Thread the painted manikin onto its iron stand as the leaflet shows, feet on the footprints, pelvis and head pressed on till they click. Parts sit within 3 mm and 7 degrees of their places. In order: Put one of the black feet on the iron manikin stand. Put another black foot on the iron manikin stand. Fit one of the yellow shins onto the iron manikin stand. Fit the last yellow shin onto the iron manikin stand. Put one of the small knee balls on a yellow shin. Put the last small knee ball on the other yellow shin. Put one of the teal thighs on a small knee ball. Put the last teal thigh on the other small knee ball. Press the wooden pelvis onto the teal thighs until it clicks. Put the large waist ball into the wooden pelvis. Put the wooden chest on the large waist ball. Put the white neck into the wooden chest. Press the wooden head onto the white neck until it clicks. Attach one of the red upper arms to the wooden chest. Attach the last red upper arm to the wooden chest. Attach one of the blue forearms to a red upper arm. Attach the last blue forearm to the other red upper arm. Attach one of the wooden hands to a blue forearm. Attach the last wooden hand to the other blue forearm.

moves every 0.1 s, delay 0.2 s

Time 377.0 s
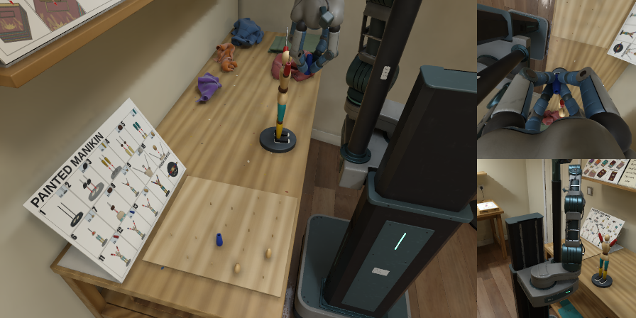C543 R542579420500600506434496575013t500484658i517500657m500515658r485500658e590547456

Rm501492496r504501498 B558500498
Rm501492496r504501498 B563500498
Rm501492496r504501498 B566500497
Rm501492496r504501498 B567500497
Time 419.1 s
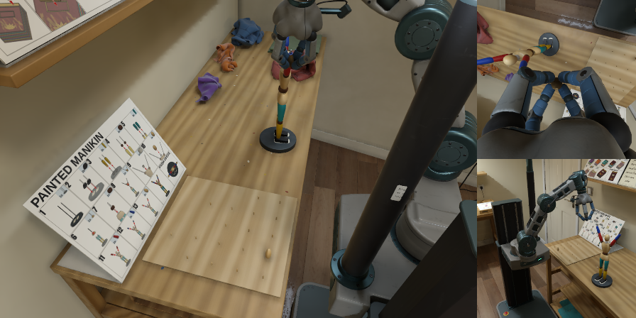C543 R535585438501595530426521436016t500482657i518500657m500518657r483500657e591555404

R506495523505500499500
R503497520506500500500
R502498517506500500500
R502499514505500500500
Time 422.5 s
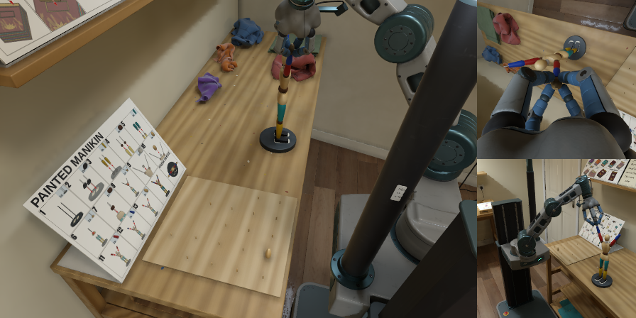C543 R538587457503588548426534442016t500482657i517500657m500518657r483500657e587560413

Rm500499500
Rt500501500i499500500r501500500
Rt500499500i501500500m500501500r499500500
Rt500496500i504500500m500503500r497500500
Rt500494500i506500500m500505500r495500500
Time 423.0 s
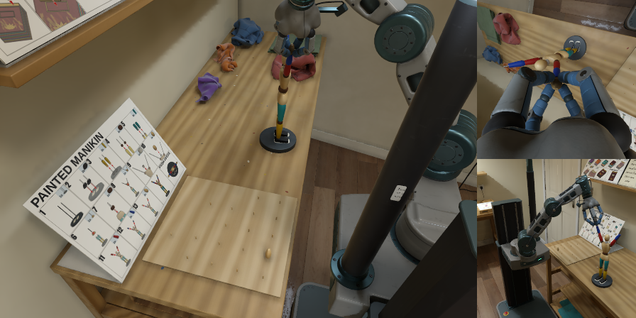C543 R538587457503588548426534442017t500482657i518500657m500518657r483500657e587560413

Rt500491500i509500500m500509500r490500500
Rm500507500r492500500
Rt500496500
hold
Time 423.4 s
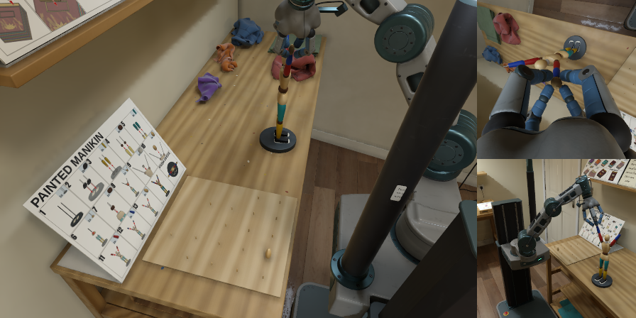C543 R537587457503588548426534442027t500477657i523500657m500522657r478500657e587560413

hold
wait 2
R500497498499500500500t500499500i501500500m500501500r499500500
R500493496498500500500t500498500i502500500m500502500r498500500
R501490494497500501500
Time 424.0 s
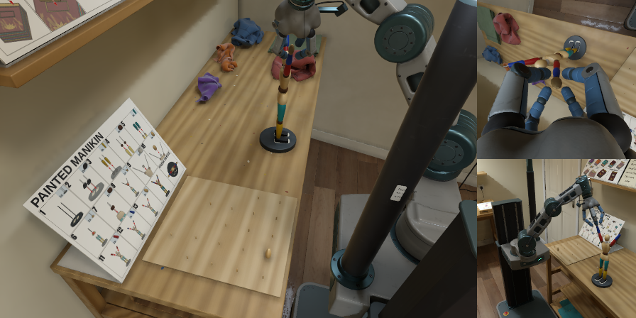C543 R538587457503588548426534442036t500473657i527500657m500527657r473500657e587560413

R501489493497500501500t500498500i502500500m500503500r497500500
R501489493496499501500i502500500r498500500
R500490492496499501500t500499500
R500492492497501501500
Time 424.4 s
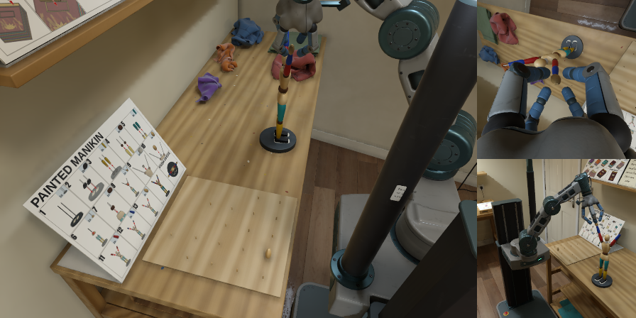C543 R538583455502590544426532440039t500471657i529500658m500529657r471500657e588557411

R500496491497503502500i499500500r501500500
R499499489496505502500t500501500m500499500
R499500486495506502500t500501500i499500500m500501500
R498500482494506503500t500502499i497500499m500497499r503500499
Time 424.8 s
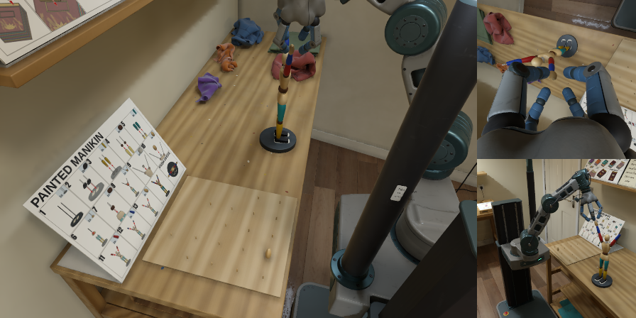C543 R538580451501592540425527440042t500470657i530500658m500531657r470500657e590554409

R497501480494507503500t500501500i499500500m500498500r501500500
R497503480495507502500t500502499i497500499m500497499r503500499
R497505481496507502500t500501500m500499500
R497506484497508501500t500501500m500499500
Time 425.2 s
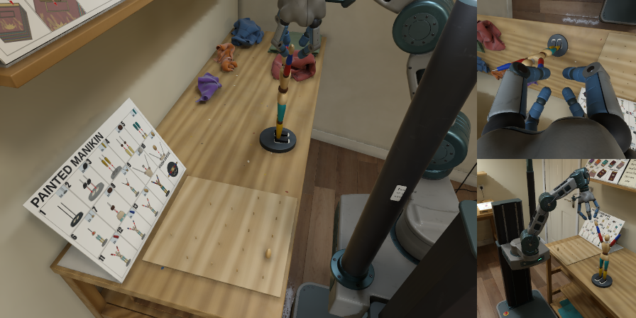C543 R537580444501595532419519445039t500471657i528500657m500529657r472500657e591552406

R498506487497510501500
R495509485497511501500i498500500m500499500r501500500
R493513480497512501500i499500500
R491515474497514501500t500501500i499500500m500499500r501500500
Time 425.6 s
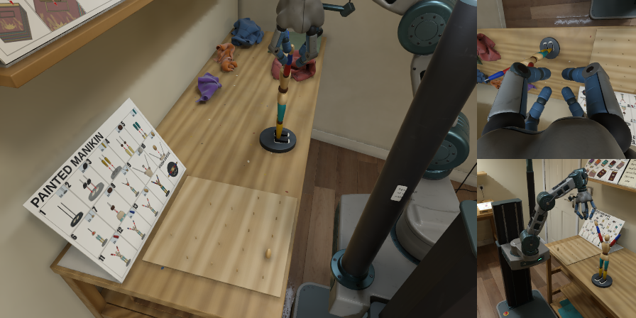C543 R536583437503596527412516455037t500472657i527500657m500528657r473500656e592552404

R490516471497516501500
R490518469496517501500i499500500m500499500
R490519469496517501500t500499501i501500501m500501501r499500501
R489519469496518501500t500501500i499500500m500499500r501500500
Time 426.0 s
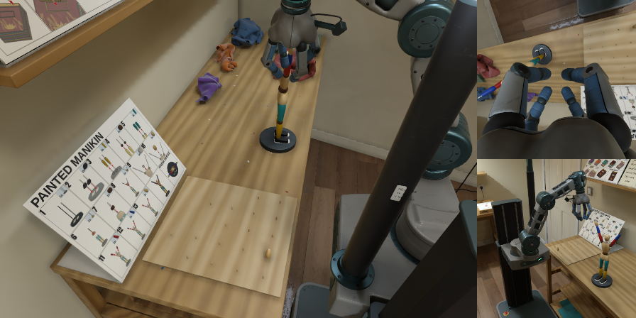C543 R532589426507597523404513474035t500473657i526500657m500527657r474500656e590552401

R488519469495518501500t500499501i501500501m500501501r498500501
R489518468495518502500t500501500m500500501r499500501
R490518468496518502500m500500501r499500500
R492517470496517501500m500499500r501500500
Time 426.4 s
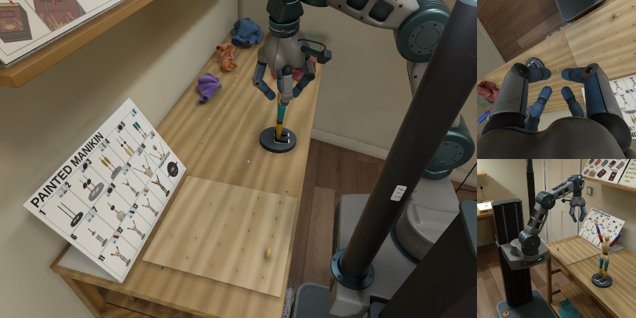C543 R528597413510598515401511499035t500473657i526500657m500527657r474500657e587553398

R492517472496516501500r501500500
R492517473496516501500
R493518474497515502500t500501500i499500500m500498500
R493520475497514502500m500499500r501500500
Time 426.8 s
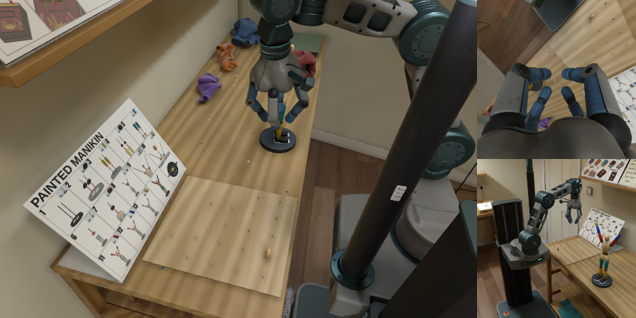C543 R524604400512599507403510524035t500474658i527500658m500527658r474500657e586553395

R494523477498514502500m500499500
R495527475499513502500e502492491
R498531473501513502500
R499534473503512502500
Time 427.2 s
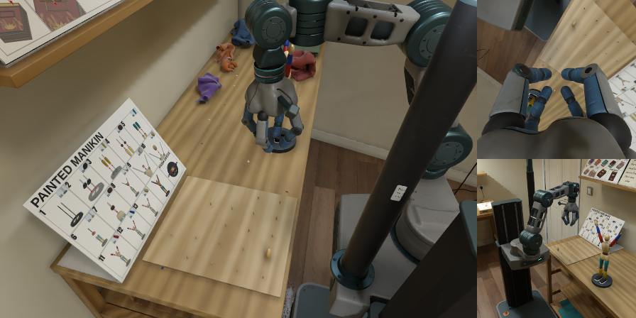C543 R521613389510599500411509544033t500474658i526500658m500526658r474500657e586552391

R501537475503513503500
R501541477503513503500
R501544479502514503500
R502546477502515503500
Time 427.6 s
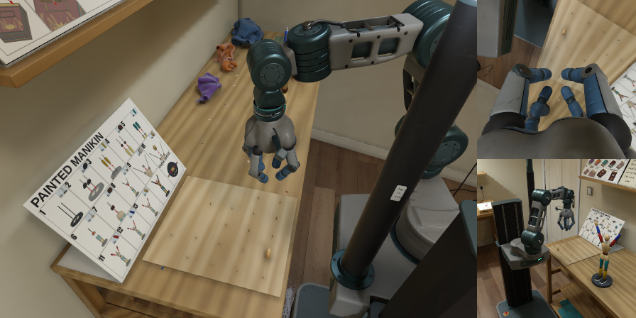C543 R520630376507600502422504563032t500475658i526500658m500526658r475500657e585551386

R503545475502515503500
R503542476502513503500
R502538478502512503500
R502531482502511502500
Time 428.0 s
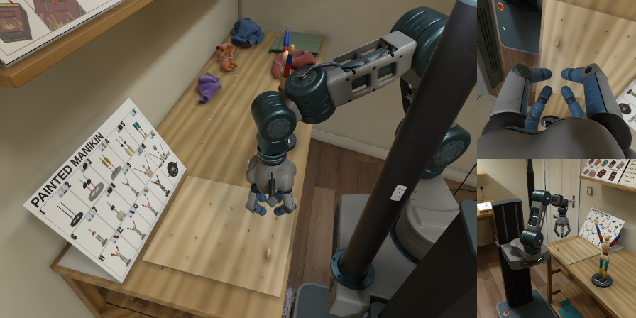C543 R521647368505600505436500577032t500475658i526500658m500526658r475500657e582553382

R501525486502509502500
R500523489501506502500
R499524492500504501500
R499524495
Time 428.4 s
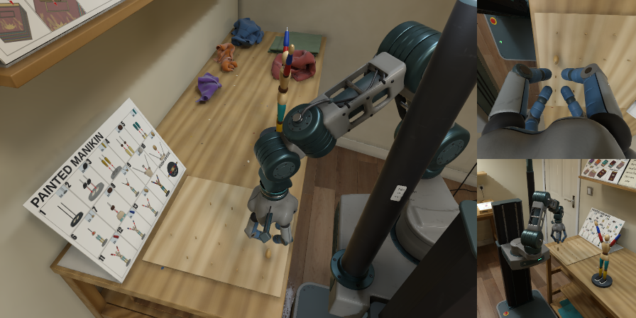C543 R522661360503600508449495586032t500474658i526500658m500526658r475500657e577557377

R500523498
R500520499
R500517499
R499515498
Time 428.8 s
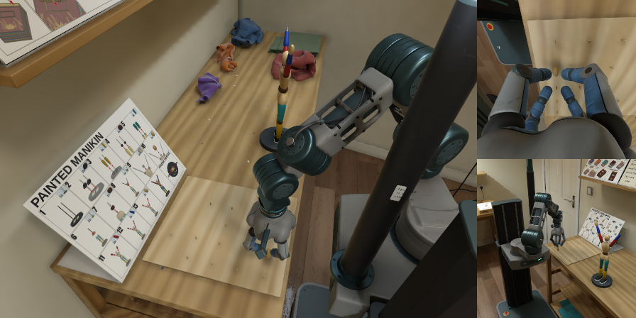C543 R521671358503600508452494588032t500474658i526500658m500526658r475500657e572561374

R501514498
R501512499
R501509500
R500505501
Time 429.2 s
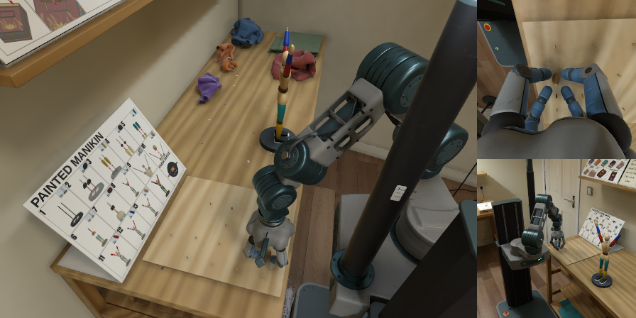C543 R521678357502600508452494588032t500474658i526500658m500526658r475500657e569564372

hold
R501500500
hold
hold
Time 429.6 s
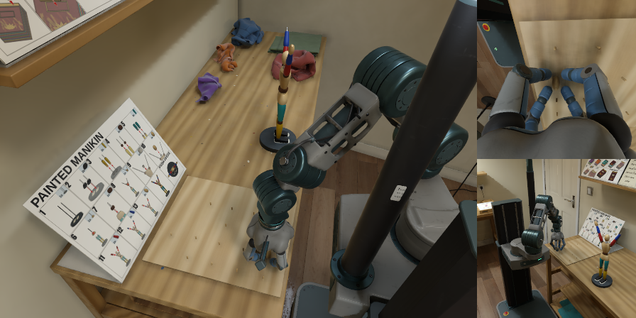C543 R521681358502600508452494588032t500474658i526500658m500526658r475500657e568565372

hold
Rt500505500i495500500m500495500r505500500
hold
Rt500505500i495500500m500495500
Rt500505500i495500500m500495500r505500500
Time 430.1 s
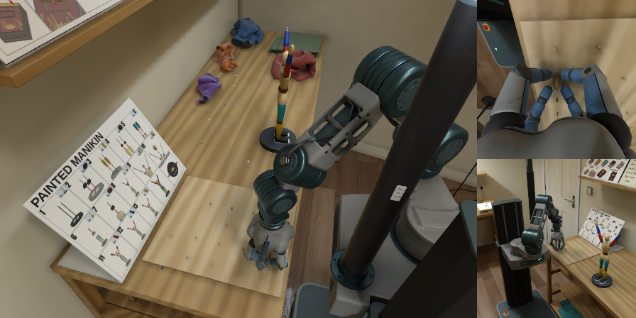C543 R522681357502600508452494588028t500477658i524500658m500524658r476500657e568565372

Rt500505500i495500500m500495500r505500500
Rt500505500i495500500m500495500r505500500
Rt500506500i494500500m500495500r505500500
Rt500502499i497500499m500497499r502500499
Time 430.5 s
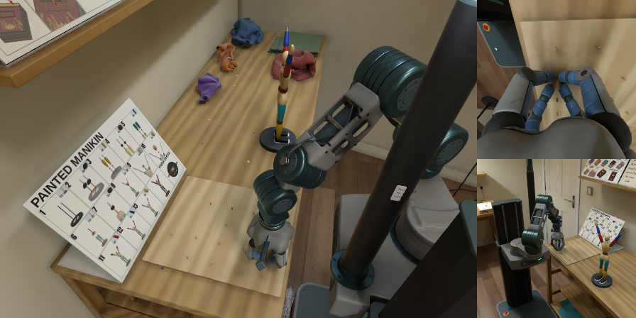C543 R521681357502600508452495588017t500483658i518500658m500518658r482500657e568565372

Rt500502498i496500498m500496498r503500498
hold
hold
Ri497500498
hold
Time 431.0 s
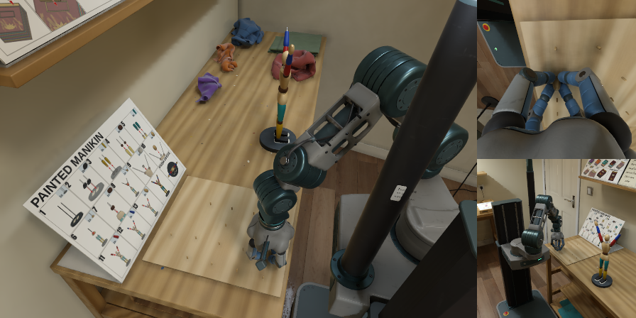C543 R521681357502600508452494588015t500484657i517500658m500517658r483500657e568565372

hold
R500497500
R500493501
R500490501
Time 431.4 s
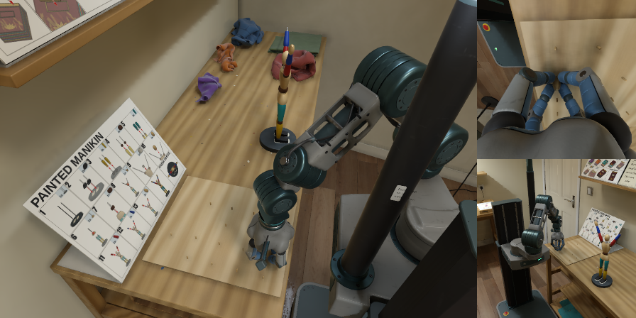C543 R521681357502600508452494588015t500484657i517500658m500517658r483500657e568565372

R500489500
R500491500
R500492500
R500489500
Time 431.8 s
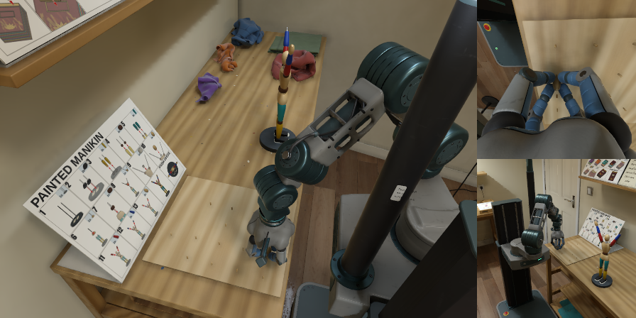C543 R521677358502600507452495588015t500484657i517500658m500517658r483500657e569564373

R500484500
R500478499
R499473498
R499467499
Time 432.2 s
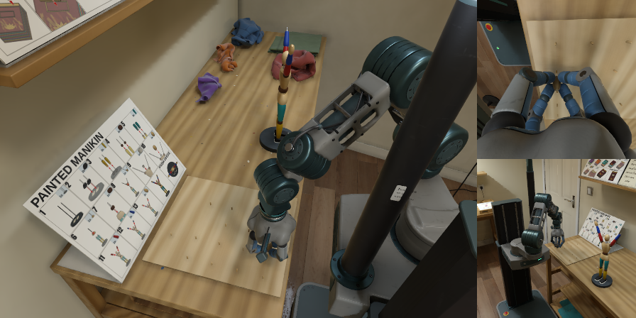C543 R522672358502600507452495588015t500484657i517500658m500517658r483500657e572561374

R501463500
R502461500
R501461500
R500460499
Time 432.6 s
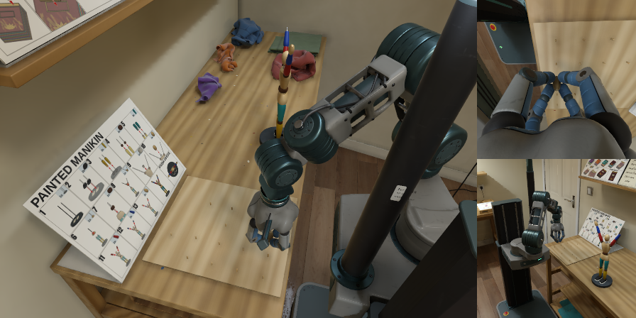C543 R521659357502600507452494587015t500484657i517500658m500517658r483500657e577556376

R500460496
R501461493500499499500
R501463490500498499500
R500464488499496498500
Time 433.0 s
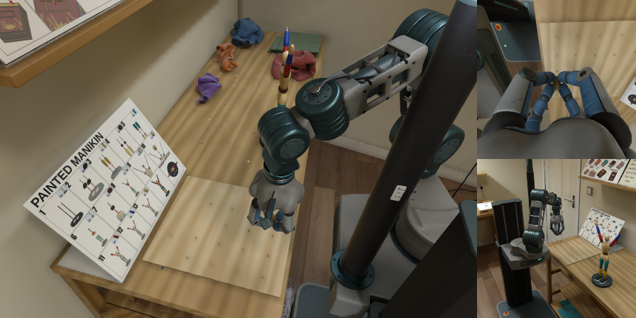C543 R522639356502600507452495588015t500484657i517500658m500517658r483500657e584551379

R499464487498496498500
R499462484498496498500
R499459481498495498500
R499458481499495497500
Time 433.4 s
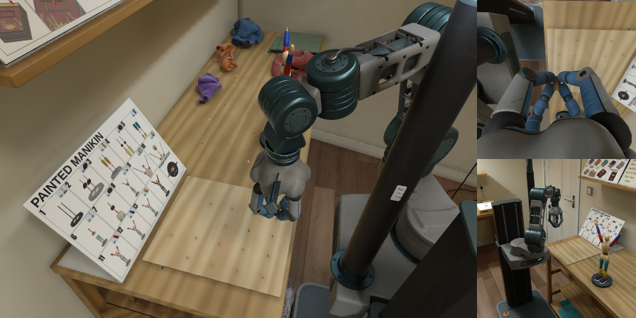C543 R522624351503600505447497585015t500484657i517500658m500517658r483500657e584549379

R499459482499495497500
R499459481498495498500
R499459480498495498500
R498460481498495498500
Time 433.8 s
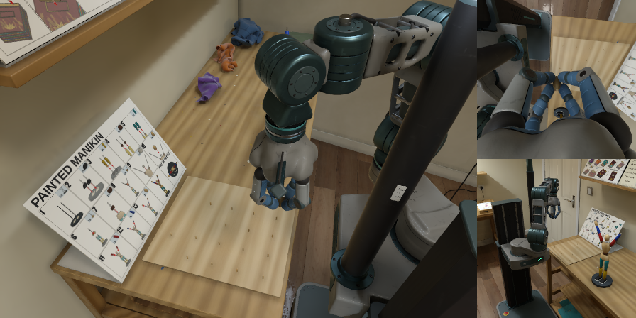C543 R522606343506600503441501581015t500484657i517500658m500517658r483500657e579549377

R497464482499496498500
R498468485499496498500
R499473488499497498500
R498478490499497499500
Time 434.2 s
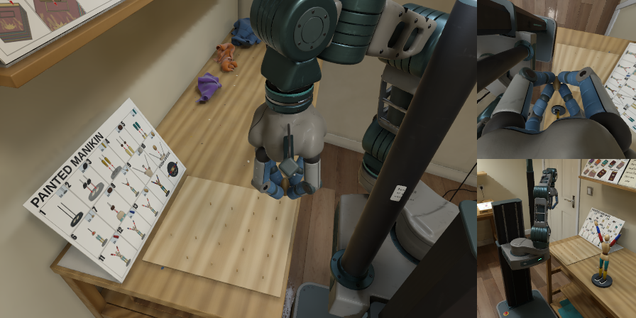C543 R521591336508600501437505577015t500484657i517500658m500517658r483500657e573549374

R497483492499498499500
R498489493e492496493
R499494495500499499500
hold
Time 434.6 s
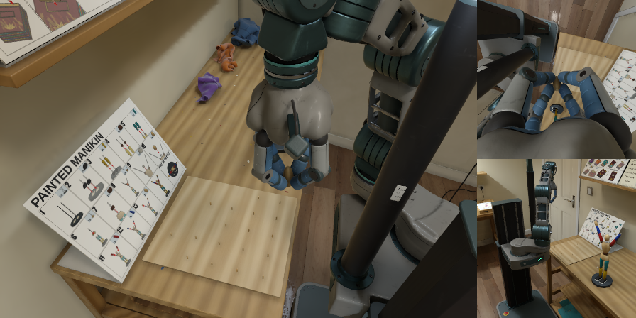C543 R521581332510600499433507574015t500484657i517500658m500517658r483500657e567549369

hold
hold
hold
hold
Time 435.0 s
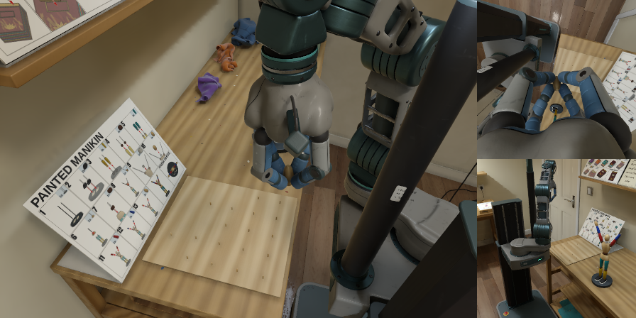C543 R521579331511599499433508574015t500484657i517500658m500517658r483500657e566548368

B503500500
B509500500
B515500500
B521500500
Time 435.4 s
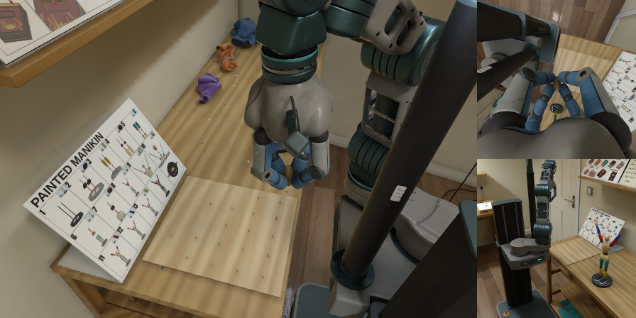C543 R521579331511599499433508574015t500484657i517500658m500517658r483500657e566548368

B528500500
B534500500
B539500500
B544500499
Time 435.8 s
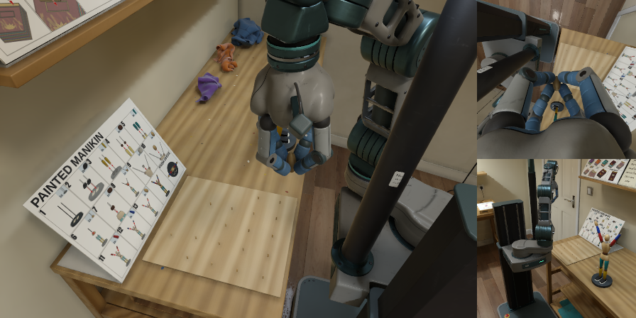C543 R523579339511599500433508574015t500484657i517500658m500517658r483500657e568548377

B549500499
B554500500
B558500500
B561500500
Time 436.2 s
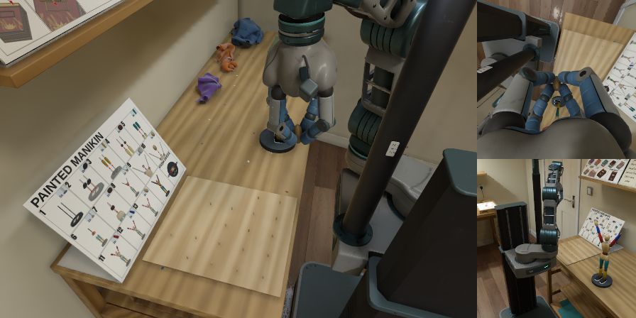C543 R528579358511599499433508574015t500484657i517500658m500517658r483500657e573548396

B564500500
B567500500
B570500500
B571500500
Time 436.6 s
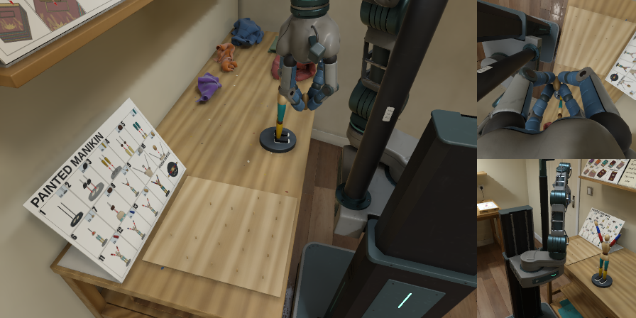C543 R535579384511599499433508574015t500484657i517500658m500517658r483500657e580548422

B571500499
B572500499
B572500500
B571500500
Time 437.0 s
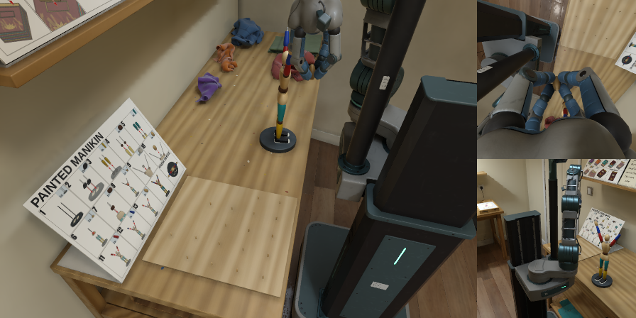C543 R544579415511599499433508574015t500484657i517500658m500517658r483500657e588548452

B570500500
B568500500
B565500500
B562500500
